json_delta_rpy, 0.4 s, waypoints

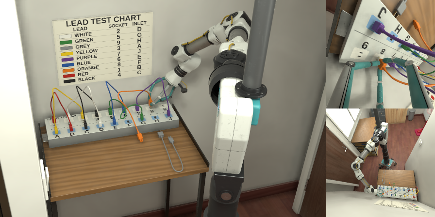R 347 -742 903, 59 11 -80, 72 38 58, 16, tips 0 -8 195, 15 4 198, -17 7 198. Base. Camera 100 1110 2116, 8 -83 -56, -99 -12 3

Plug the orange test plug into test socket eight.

{"arm": {"position": {"x": 0.4, "y": -0.7, "z": -7.8}, "rotation": {"roll": 0.1, "pitch": 0.3, "yaw": 0.2}, "grip": 0.01, "thumb": {"thumb_x": 0.0, "thumb_y": 3.7, "thumb_z": -1.7}, "index": {"index_x": -25.8, "index_y": -2.4, "index_z": -9.0}, "middle": {"middle_x": 24.0, "middle_y": -5.0, "middle_z": -9.0}}, "base": {"forward": -0.2, "left": 0.6, "turn_left": 0.0}}
